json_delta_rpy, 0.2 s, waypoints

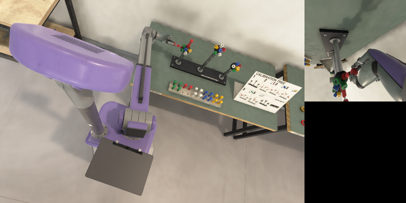R 800 -61 906, -21 -95 22, 71 -30 -63, 16, tips 14 31 122, 22 61 123, 5 63 122, -8 29 64, -17 31 56. Base. Camera -166 27 1960, 38 -7 -92, 31 -93 20

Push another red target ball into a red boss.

{"arm": {"position": {"x": -2.1, "y": -4.6, "z": 1.7}, "rotation": {"roll": 0.3, "pitch": 0.3, "yaw": -0.1}, "grip": 0.02, "thumb": {"thumb_x": 4.8, "thumb_y": 30.7, "thumb_z": -14.2}, "index": {"index_x": -1.7, "index_y": -19.0, "index_z": -6.1}, "middle": {"middle_x": 0.5, "middle_y": -15.5, "middle_z": -6.9}, "ring": {"ring_x": -0.3, "ring_y": 0.1, "ring_z": -0.2}, "little": {"little_x": 0.3, "little_y": -0.4, "little_z": 1.6}}, "base": {"forward": 0.0, "left": 0.5, "turn_left": 0.0}}
